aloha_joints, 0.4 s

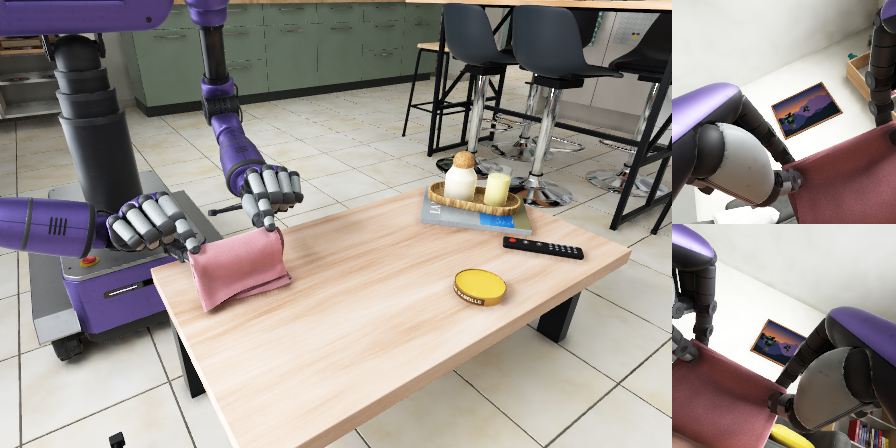R joints 43 14 -102 82 -88 -89 121, 651 67 109, 94 24 -24, 25 0 97, 0, tips 28 70 215, 28 100 218, 12 78 109, -18 75 98, -39 73 89. L joints -8 7 -8 97 -2 39 10, 672 238 126, 93 -26 -26, -26 0 -96, 0, tips 28 -66 218, 29 -96 221, 11 -79 110, -18 -75 98, -39 -73 89. Torso joints 190. Camera 1441 -99 584, -73 49 -48, 55 83 0
[-0.144, 0.117, -0.142, 1.700, -0.038, 0.673, 0.168, 0.00, 0.028, -0.066, 0.218, 0.029, -0.096, 0.221, 0.011, -0.079, 0.110, -0.018, -0.075, 0.098, -0.039, -0.073, 0.089, 0.753, 0.236, -1.773, 1.432, -1.534, -1.562, 2.103, 0.00, 0.028, 0.070, 0.215, 0.028, 0.100, 0.218, 0.012, 0.078, 0.109, -0.018, 0.075, 0.098, -0.039, 0.073, 0.089, 0.190]

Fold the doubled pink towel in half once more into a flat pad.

[-0.170, 0.121, -0.143, 1.715, -0.037, 0.648, 0.170, 0.00, 0.028, -0.085, 0.211, 0.033, -0.073, 0.212, 0.011, -0.079, 0.109, -0.018, -0.075, 0.097, -0.037, -0.072, 0.089, 0.747, 0.235, -1.788, 1.434, -1.522, -1.572, 2.103, 0.00, 0.028, 0.080, 0.212, 0.030, 0.087, 0.214, 0.011, 0.079, 0.109, -0.018, 0.076, 0.097, -0.038, 0.073, 0.089, 0.189]
